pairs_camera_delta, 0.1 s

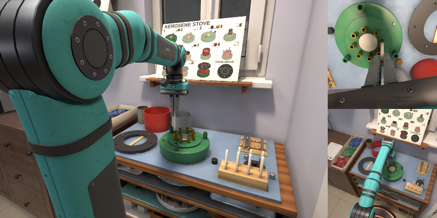R 47 5 794, 3 95 30, -95 -7 30, 7. Camera 449, -3 -95 -31

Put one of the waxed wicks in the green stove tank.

position x=+1 y=+48 z=+15 rotation rx=+0.0 ry=+0.0 rz=+0.1 grip=-7
